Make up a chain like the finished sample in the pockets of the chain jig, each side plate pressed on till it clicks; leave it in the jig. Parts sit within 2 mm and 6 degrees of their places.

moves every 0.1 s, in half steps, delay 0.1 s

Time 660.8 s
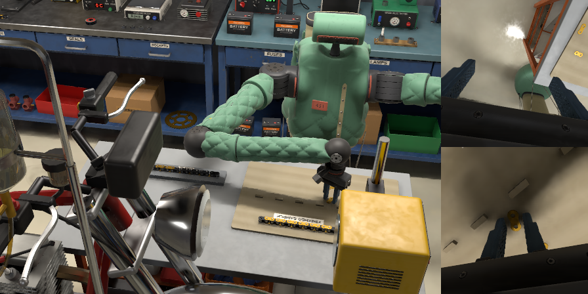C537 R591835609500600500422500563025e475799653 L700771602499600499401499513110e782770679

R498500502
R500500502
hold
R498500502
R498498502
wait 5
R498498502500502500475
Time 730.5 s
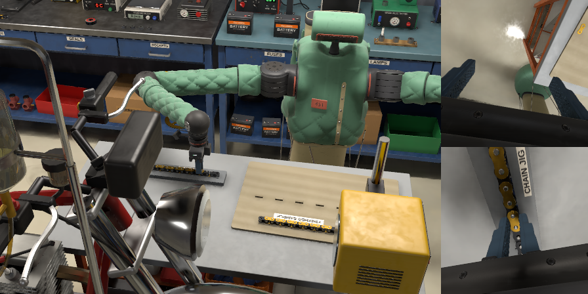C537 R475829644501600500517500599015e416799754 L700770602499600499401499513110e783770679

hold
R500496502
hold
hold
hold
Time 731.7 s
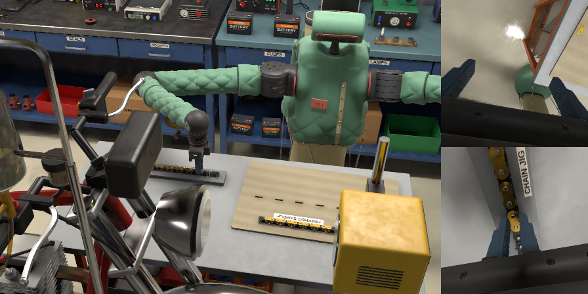C537 R475829644501600500517500599015e416799754 L700770602499600499401499513110e783770679

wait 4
R502498502
hold
R500500502
hold
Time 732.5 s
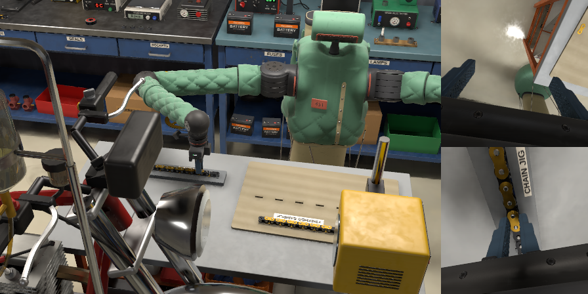C537 R475829644501600500517500599015e416799754 L700770602499600499401499513110e783770679

hold
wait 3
R502498502500500500514
R502498502500500500510
hold
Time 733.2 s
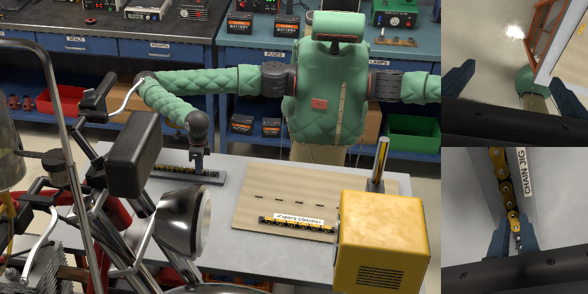C537 R475829644501600500517500599019e416799754 L700770602499600499401499513110e783770679

hold
R500496502
hold
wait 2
R502478502500498500497
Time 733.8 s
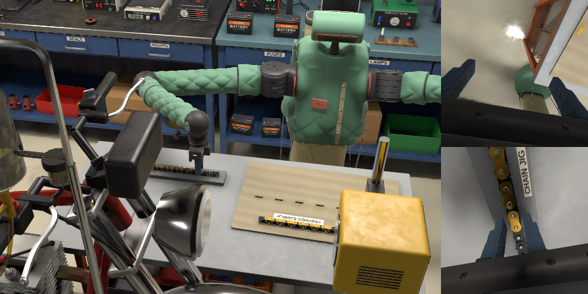C537 R475829644501600500517500599025e416799754 L700770602499600499401499513110e783770679

R510460498500496500500
R539460489500486500507
R569474480500476502500
R592486471500472502500
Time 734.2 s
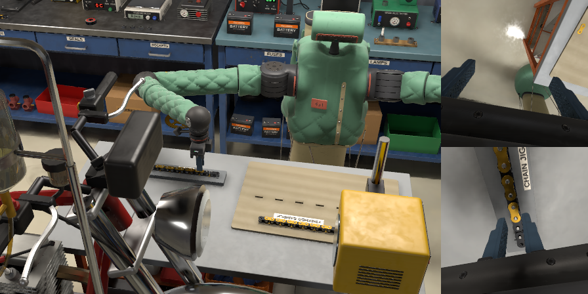C537 R476824643501600500515500599022e417798750 L700770602499600499401499513110e783770679

R596494469500474500500
R598498468500476500500e521496403
R596498471500476500500e525494402
R596496471500476500500e528496404
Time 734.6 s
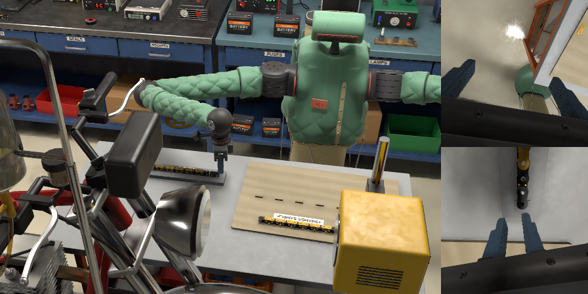C537 R497823636500600500493500600022e420798732 L700771602499600500401499513110e783770679

R600498470500474498500
R598498468500476498500
R600496468500476500500
R598498468500476500500
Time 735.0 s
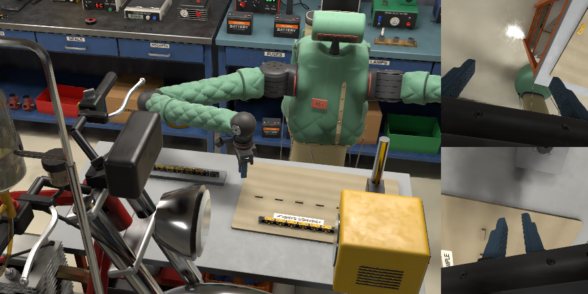C537 R517822630500600501476500597022e426797713 L700770602499600499401499513110e783770679

R598498470500476500500e552498401
R594496471500476498500e553496409
R594494471498476498500e557496411
R594496471498476498500
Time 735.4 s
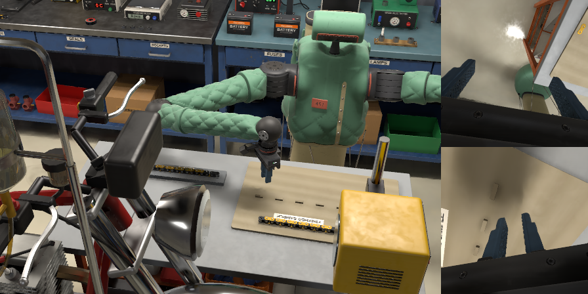C537 R538822623500600501459499591022e437796693 L700770602499600499401499513110e783770679

R598496468500476500500
R594502469500476500500e568496417
R594498471500476498500e568468427
R592496471498476498500e567464433
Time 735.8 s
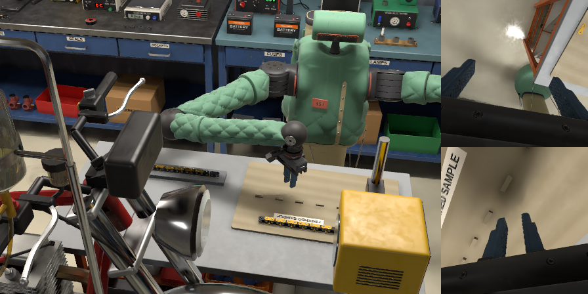C537 R558823616500600501444499583022e450795675 L700771602499600499401499513110e783770679

R592496471498476500500e575482430
R594498469500476500500e579498429
R594498467500476498500
R596494469500476498500
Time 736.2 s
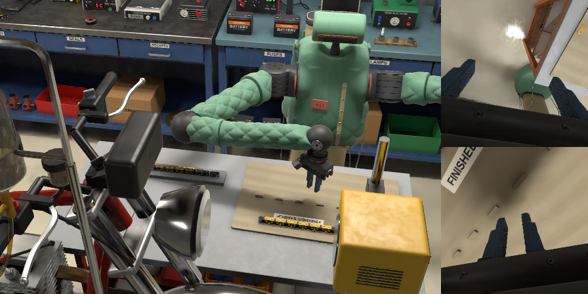C537 R578823610500600501430499572022e465789661 L700771602499600499401499513110e783770679

R596496471498476500500
R596498471498476500500
R592498471498476498500
R594498469500476498500
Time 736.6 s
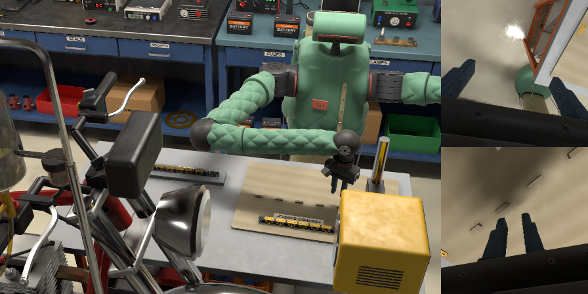C537 R596822604499600501420499560022e483788649 L700771602499600499401499513110e783770679

R592498469500476500500
R596498469500476500500e598496458
R594496469498476498500
R594496469498476498500
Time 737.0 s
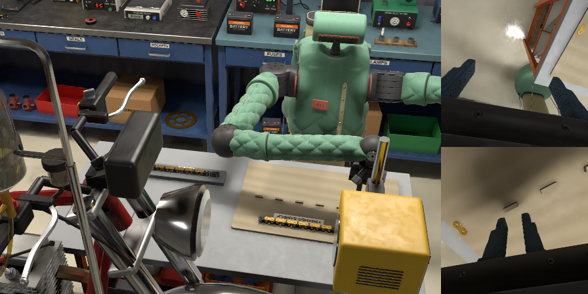C537 R618823596499600501410499543022e502788639 L700771602499600499401499513110e783770679

R592500471498476498500
R579518476498480500500
R562534483500484500500
R541538489500488498500
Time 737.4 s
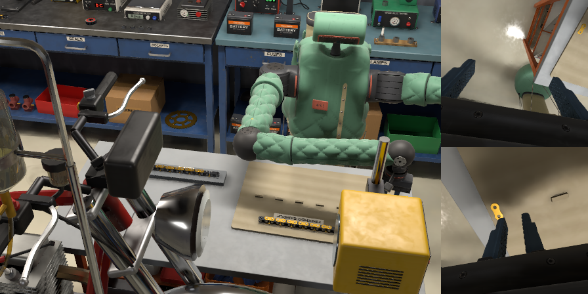C537 R638824590499600501404499528022e521787634 L700771602499600499401499513110e782770679

R525526491498490498500
R509512496
hold
hold
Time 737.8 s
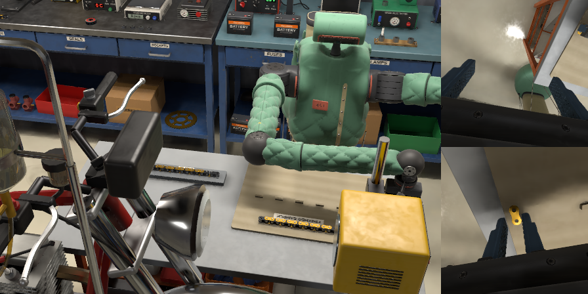C537 R644830587500600500402499521022e527790632 L700771602499600499401499513110e782770679

hold
hold
hold
R496498503
R494498503
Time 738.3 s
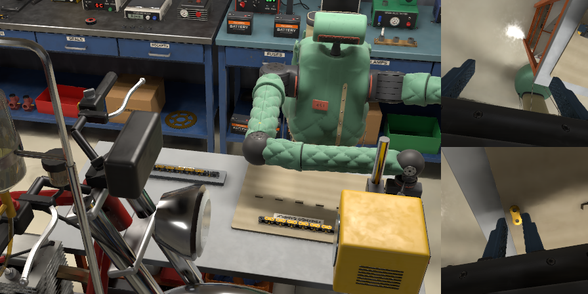C537 R644830587500600500402500521022e527790632 L700771602499600499401499513110e782770679

hold
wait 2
R498498502
R498502502
R498504502
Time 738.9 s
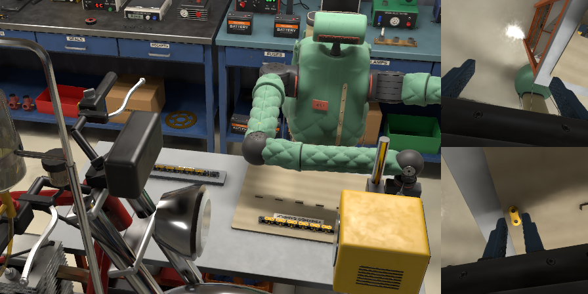C537 R644831588500600500402500521022e526791632 L700771602499600499401499513110e782770679

R498506502
R498506502
R498508502
R498506502
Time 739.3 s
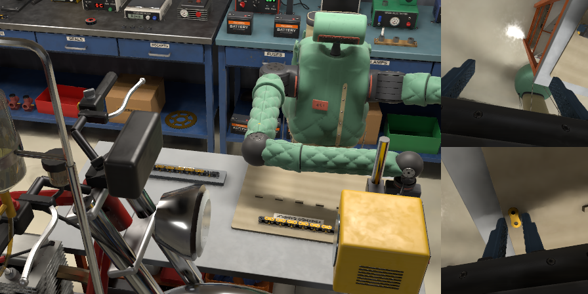C537 R644832588500600500402500521022e526792632 L700771602499600499401499513110e782770679

R498506502
R498504502
hold
R498498502
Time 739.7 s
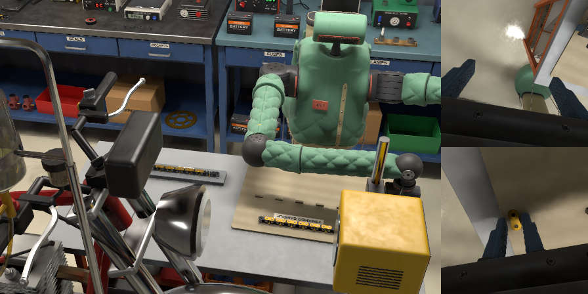C537 R644834588500600500402500521022e526793632 L700771602499600499401499513110e782770679

hold
R496498503
R496500503
R498500502
R501500504
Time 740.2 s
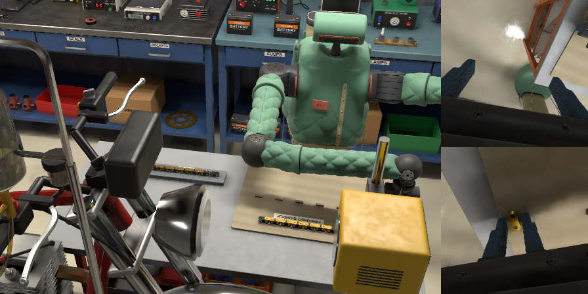C537 R644835588500600500402500521022e526793632 L700771602499600499401499513110e782770679

hold
R498496502
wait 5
R498498502500500500478
hold
hold
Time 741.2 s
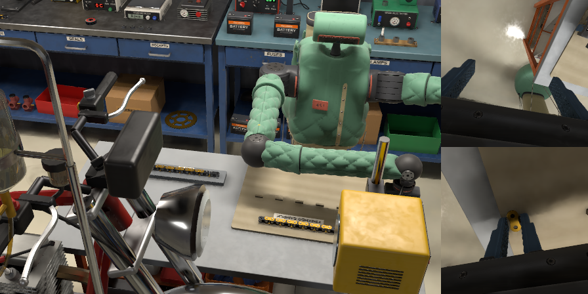C537 R644835588500600500402500521015e526793632 L700771602499600499401499513110e782770679

hold
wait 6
R498476502 Le499496496
R495452505500502500500
R474432513500512500500
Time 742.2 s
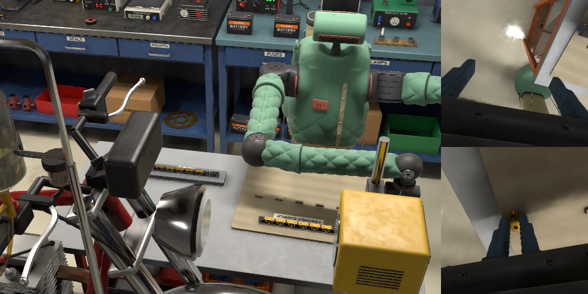C537 R644832588500600500402500521015e526792632 L700770602499600499401499513110e783770679

R449434519500522500500
R421452526500526498500
R406480533502526500500
R398498534502526500500
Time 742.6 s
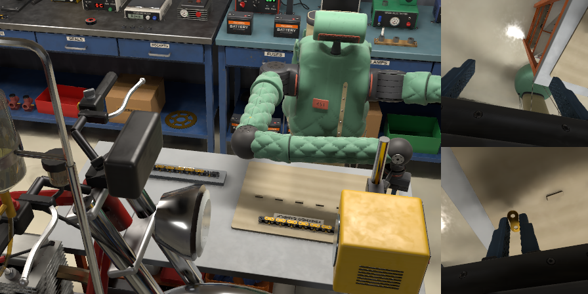C537 R632822592500600500406500535015e517786635 L700770602499600499401499513110e783769679

R399498536502526500500
R401498538500526500500
R401496538500526502500
R403496536502526502500
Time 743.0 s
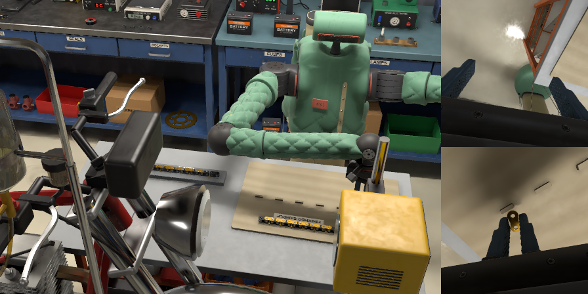C537 R611822599500600500415500552015e497787642 L700771602499600499401499513110e783769679

R404498533502526500500
R403498536500526500500e421506547
R401498538500526500500e420502553
R403496538500526500500
